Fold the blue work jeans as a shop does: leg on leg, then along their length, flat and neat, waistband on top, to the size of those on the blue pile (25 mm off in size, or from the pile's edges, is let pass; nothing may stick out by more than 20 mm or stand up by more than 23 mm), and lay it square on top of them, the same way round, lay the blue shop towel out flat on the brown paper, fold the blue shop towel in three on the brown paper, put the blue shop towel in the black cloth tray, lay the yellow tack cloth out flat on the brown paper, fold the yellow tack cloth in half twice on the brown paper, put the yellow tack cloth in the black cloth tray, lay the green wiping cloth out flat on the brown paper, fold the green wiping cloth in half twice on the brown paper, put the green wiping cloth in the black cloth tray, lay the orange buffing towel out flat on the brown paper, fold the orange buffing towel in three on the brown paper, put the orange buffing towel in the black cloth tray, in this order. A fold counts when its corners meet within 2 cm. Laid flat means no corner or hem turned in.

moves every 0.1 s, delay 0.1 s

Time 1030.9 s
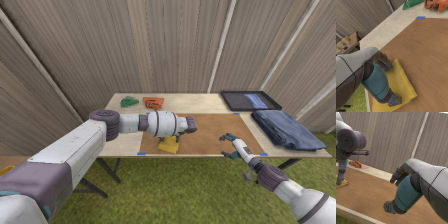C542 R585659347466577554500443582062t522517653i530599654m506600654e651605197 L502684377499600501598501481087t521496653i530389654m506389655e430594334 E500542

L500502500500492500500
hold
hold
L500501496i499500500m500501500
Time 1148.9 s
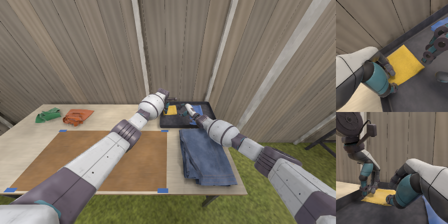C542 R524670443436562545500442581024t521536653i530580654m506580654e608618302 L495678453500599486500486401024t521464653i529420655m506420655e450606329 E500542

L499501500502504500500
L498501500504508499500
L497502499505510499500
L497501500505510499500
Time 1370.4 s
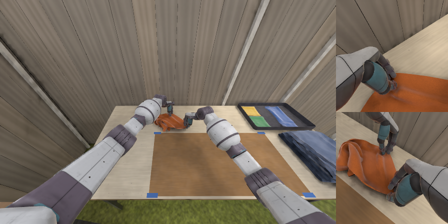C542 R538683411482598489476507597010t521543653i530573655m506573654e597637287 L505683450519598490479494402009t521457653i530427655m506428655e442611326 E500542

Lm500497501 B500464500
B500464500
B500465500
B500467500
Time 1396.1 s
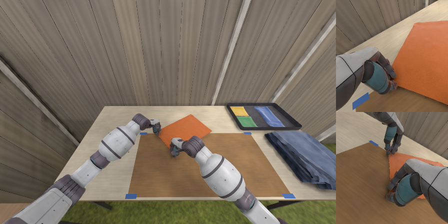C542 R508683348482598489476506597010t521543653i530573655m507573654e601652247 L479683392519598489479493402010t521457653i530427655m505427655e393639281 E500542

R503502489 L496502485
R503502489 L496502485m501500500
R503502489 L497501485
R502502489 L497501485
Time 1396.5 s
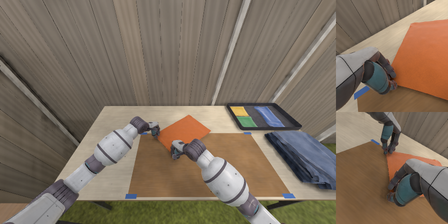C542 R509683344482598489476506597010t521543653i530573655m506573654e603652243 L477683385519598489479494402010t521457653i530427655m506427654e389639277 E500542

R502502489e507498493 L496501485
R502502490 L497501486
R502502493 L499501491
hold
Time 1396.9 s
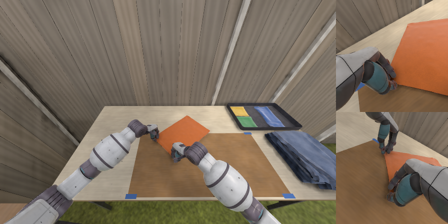C542 R510683340482598489476506597010t521543653i530573655m506573654e606651240 L476683379519598489479493402010t521457653i530427655m506427654e385639272 E500542

hold
hold
R500502500
R500502500m500501501 L499501501 B499500500
R500502501 L499501502 B498499500
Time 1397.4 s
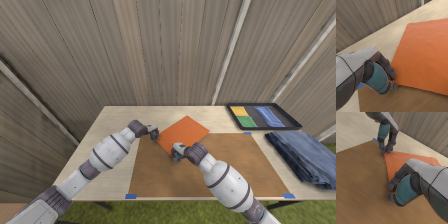C542 R510683339482598489476507597010t521543653i530573655m506572654e606651240 L476683379519598489479493402010t521457653i530427655m506427654e385639271 E500542

R500502502 L499501503 B497499500
R499502503 L499501504 B496499500
R499502505 L499501505 B495499500
R499502505 L498501506m499499501 B494498500
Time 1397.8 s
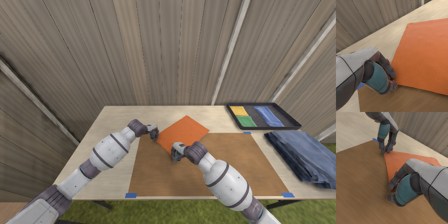C542 R509683341482598489476507597010t521543653i530573655m506573654e605652241 L475683380519598489479493402009t521457653i530427655m506427654e385639272 E500542

R498502506 L498501507 B493498500
R498502507 L498501507 B493498500
R498502508m500502502 L498501508 B492498500
R498502509 L497501510 B491497500
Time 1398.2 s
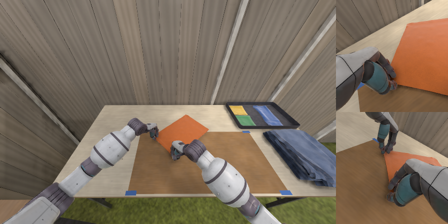C542 R509683344482598489476507597010t521543653i530573655m506573654e604652243 L474683383519598489479493402009t521457653i530427655m505427654e386638274 E500542

R497502510 L497501511 B490497500
R497502511 L497501511m500498501 B489497500
R497502511m500503501 L496501512 B488497500
R497502512 L496501513m500497501 B488497500
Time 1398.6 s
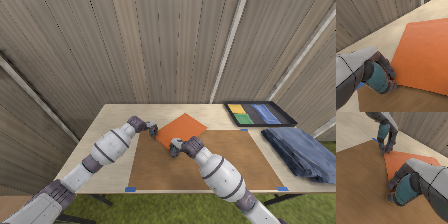C542 R507683348482598489476507597009t521543653i530573655m506572655e601652247 L473683387519598489479493402009t521457653i530427655m505428654e387638277 E500542

R497503513m500503501 L496501513 B487497500
R496502514m500503501 L496501514m500497501 B486496500
R496502514 L496501515 B486496500
R496502514m500504502 L496501515 B486496500
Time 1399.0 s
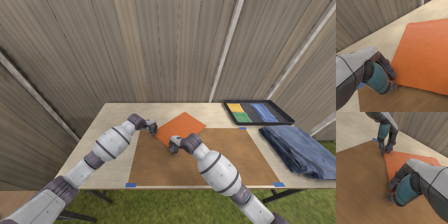C542 R506683354482598488476507597010t521543653i530573655m506572654e599652252 L472683393519598489479493402009t521457653i530427655m506427654e388637280 E500542

R496502515 L496501515 B485496500
R495502516 L495501516 B484495500
R495502516m499504502 L495501516m500497502 B484495500
R496502516 L496501516 B484496500
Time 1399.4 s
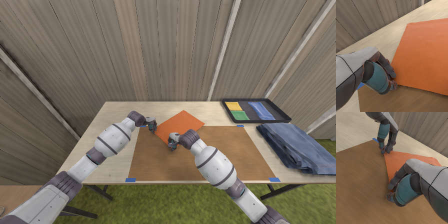C542 R504683360482598488476507597010t521543653i530573655m506573654e596652257 L470683400519597489479493402009t521457653i530427655m506427654e390635284 E500542

R496502516 L496501517 B484496500
R496502517 L495501517 B484495500
R496503517 L495501517m500497501 B484495500
R496502517 L496501517 B483496500
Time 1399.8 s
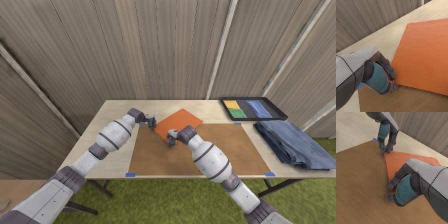C542 R502683367482598488475507597010t521543653i530573655m506573654e592652263 L468683407519597489479493402010t521457653i530427655m506427655e393633289 E500542

R496502517 L496501517 B483496500
R496502517 L495501517 B484495500
R496503517 L495501517 B484495500
R496503517 L496501517 B484496500
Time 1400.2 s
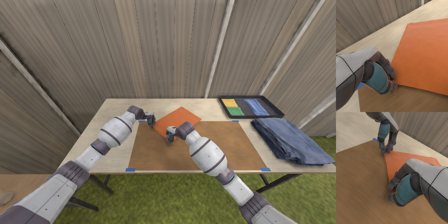C542 R500683375482598488475507597010t521543653i530573655m505574655e589651269 L466683414519597489479493402010t521457653i530427655m506426655e395631294 E500542

R496502516 L496502516 B484496500
R496502516m500503502 L495502516 B485496499
R496502515 L495501515 B485496500
R497503515 L496501515m500498501 B485496500
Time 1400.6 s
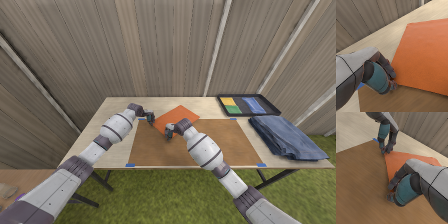C542 R498683382482598488475507597010t521543653i530573655m506573655e585650274 L464683421519597489479493402010t521457653i530427655m506426655e398629299 E500542

R497503515 L496501515 B486496500
R496503514 L496502514m500499501 B487496500
R497503513 L497502513 B487496500
R497503513 L497501513 B487496500
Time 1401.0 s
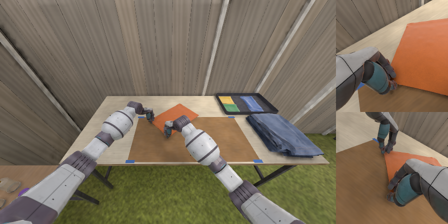C542 R496683388482598488475507597010t521543653i530573655m506573655e581649279 L462683427519597489479493402010t521457653i530427655m506426655e401627303 E500542

R497503512 L497501512 B488497500
R498502511 L498502511 B489497500
R498503510m500503501 L498502510 B490497500
R498503510 L497501510m499499500e502493508 B491497500
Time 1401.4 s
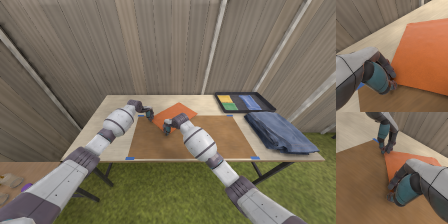C542 R495683393482598489475507597010t521543653i530573655m506573655e579647283 L461683433519598489479493402010t521457653i530427655m506426655e404625307 E500542

R498503509 L498502509 B492498500
R498503508 L498501508 B492498500
R499502507 L498501507m500499501 B493498500
R499502506 L498501506 B494498500
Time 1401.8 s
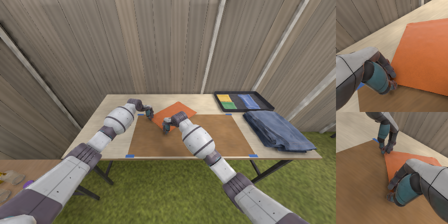C542 R494683397482598488476507597010t521543653i530573655m506573654e576646286 L460683436519598489479493402010t521457653i530427655m505427654e405622309 E500542

R499503505 L499501505 B495499500
R499503504 L499502504 B496499500
R499502503 L499502503 B497499500
L500502503
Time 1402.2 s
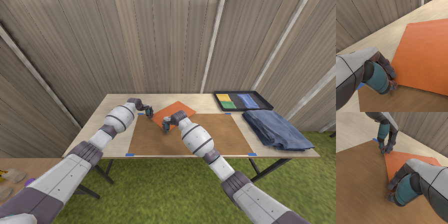C542 R493683399482598489476507597010t521543653i530573655m506574654e575646287 L459683438519598489479493402010t521457653i530427655m505426655e407621311 E500542

R500503501 L500502502
hold
Lm500499500
hold
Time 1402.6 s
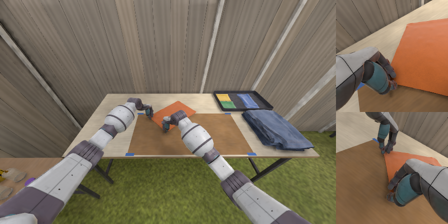C542 R493683400482598489476507597010t521543653i530573655m506573654e575645288 L459683439519598489479493402009t521457653i530427655m506427654e407621311 E500542

hold
R501501496 L499501493
R503501491m499503502 L499501486
R504502487m499501501 L498501483m501499501
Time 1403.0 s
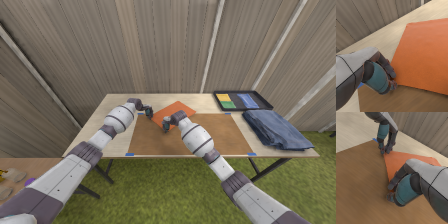C542 R493682399482598489476507597011t521543653i530573655m506575655e575646287 L459683437519598489479493402010t521457653i530427655m506426654e406621310 E500542

R504503486 L498502483
R504503487m500499500 L498502484
R505503488 L499502484m500501500
R505503489m500499500 L499502483
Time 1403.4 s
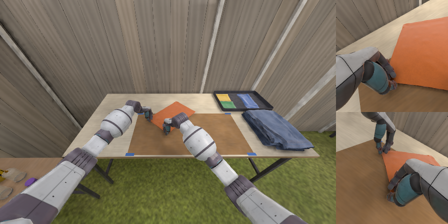C542 R495682393482598489476506597011t521543653i530573655m505575655e578647283 L458683430519598490479494402010t521457653i530427655m507426655e401625305 E500542

R505503489m500498500 L500503482m499501500
R506503489m500498500 L501502483
R506503489 L500502483
R506503490m500500499 L501502483
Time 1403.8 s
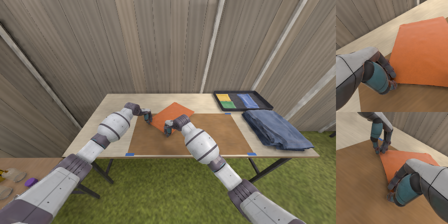C542 R497683389482598489476506597010t521543653i530573655m505573655e581649279 L458683423519598490479494402010t521457653i530427655m506427654e396628299 E500542

R506503490 L501502483499500500500
R507503490 L501502483
R507502490 L502502483
R507502490m501500501 L503502483
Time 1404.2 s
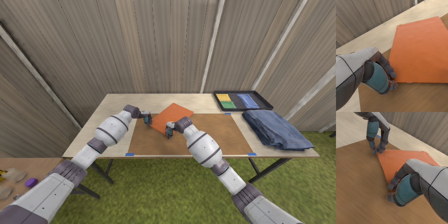C542 R499683385482598489476506597010t521543653i530573655m505573654e584649276 L458683416519598490480493402009t521457653i530427655m506427654e392630293 E500542

R508502491 L503502483m500499501
R508502491 L502502483
R507502490 L502502483
R506502489 L502502482
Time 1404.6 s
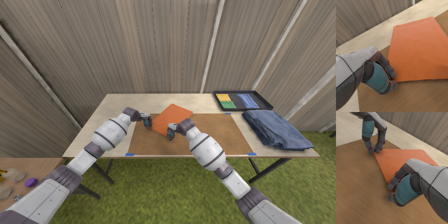C542 R502683381482598489476506597010t521543653i530573655m507573654e587650272 L459683409519598490480494402010t521457653i530427655m506427655e389632288 E500542

R507502490m499500501 L503502482
R507502490 L503502483e491501490
R507502490 L502502483
R507503490 L503503483
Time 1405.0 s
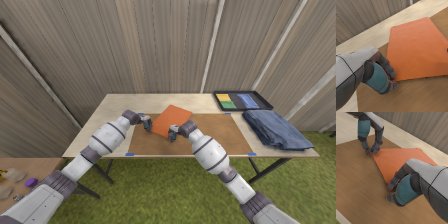C542 R505683377482598489475506597010t521543653i530573655m506573655e590650268 L460683401519598490480494402010t521457653i530427655m506427655e386633283 E500542

R508503491m500501500 L505502483
R509503491 L505502483
R509503491 L505503483
R508503491 L506502484
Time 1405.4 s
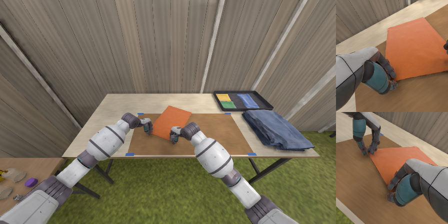C542 R508683373482598489475506597010t521543653i530573655m506573654e594651265 L462683394519598490480494402010t521457653i530427655m506427655e383634279 E500542

R508503491 L506502483m501500500
R509503491 L506503483
R509503490 L506502483
R508503490 L505502483m499499500
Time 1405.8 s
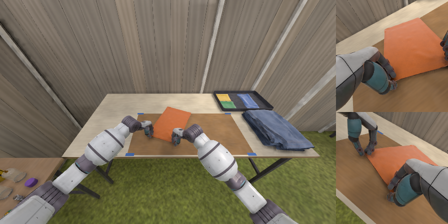C542 R512683369482598489475506597010t521543653i530573655m506573654e597650261 L464683387519598490479494402009t521457653i530427655m507427654e382635274 E500542

R508503490 L505502483
R508503491 L505502484
R508503492 L506502485
R509503492 L506502485
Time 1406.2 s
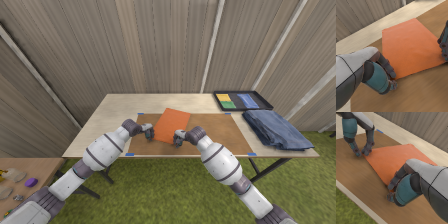C542 R515683365482598489475506597010t521543653i530573655m506573654e600650258 L466683380519598490480493402010t521457653i530427655m506427654e380637270 E500542

R509502492 L506502484
R509502492 L506502483
R509502492 L506502484m500500501
R508502491 L506502484
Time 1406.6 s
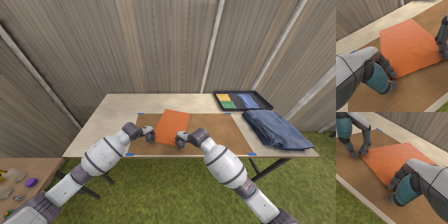C542 R518683362482598489475506597010t521543653i530573655m506573654e604650254 L469683374519598490480494402010t521457653i530427655m506427654e379638266 E500542

R508503491 L507502483
R508503492 L507502483
R509503492 L507502484
R509503492 L507502484
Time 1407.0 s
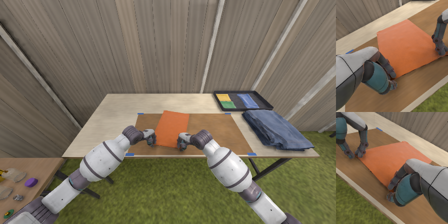C542 R521683359482598489475506597010t521543653i530573655m506573654e607649251 L471683367519598490479494402009t521457653i530427655m506427654e378639262 E500542

R508502492 L507502484
R508502492 L508502484m500499501
R508502491 L508502484
R508502491m500500501 L508502484
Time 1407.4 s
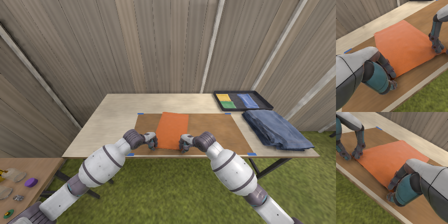C542 R524683356482598489475506597010t521543653i530573655m506573654e610648247 L474683360519598489479493402009t521457653i530427655m506427654e378640258 E500542

R508502492 L508502484m501499501e499501493
R508502493 L508502484
R508502493m499500501 L507503485
R505502495 L504503490
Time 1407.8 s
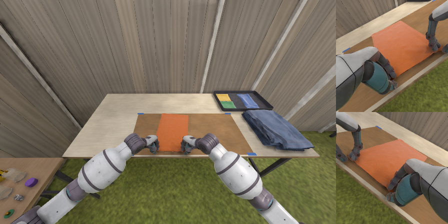C542 R527683353482598489475506597010t521543653i530573655m506573655e613646244 L477683354519598490479494402010t521457653i530427655m506427655e378641255 E500542

hold
Lm499499501
hold
R501503499m500501500 L501502499
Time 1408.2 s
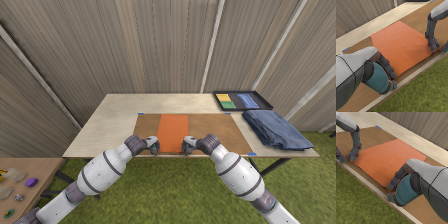C542 R528683352482598489475507597010t521543653i530573655m505572655e615646243 L478683352519598489479493402009t521457653i530427655m506427655e378641254 E500542

R504503499 L503502497
R506503500m501501500 L506503495
R507503501 L507503494m500498500
R508503501m500502501 L508503494
